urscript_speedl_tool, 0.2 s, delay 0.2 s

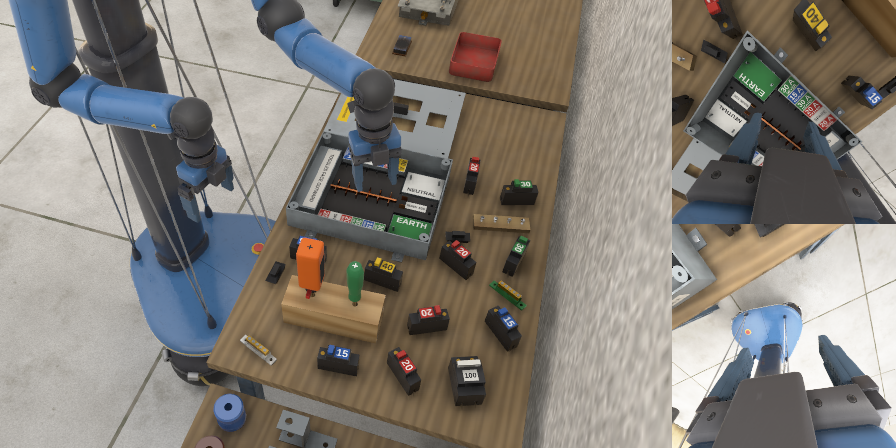R -262 984 868, 0 100 0, -57 0 -82, 94. L 82 951 894, 6 100 -7, -97 4 -23, 62. Base. Camera 1102, 0 78 63, 100 0 0

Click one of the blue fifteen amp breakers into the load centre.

speedl(in_tool([0.000, 0.000, 0.000, 0.00, 0.00, 0.00]), a=5) # right
rq_move(0) # right
speedl(in_tool([0.100, 0.169, 0.070, -0.09, -0.07, 0.72]), a=5) # left
rq_move(87) # left
set_base([0.000, 0.000, 0.00])
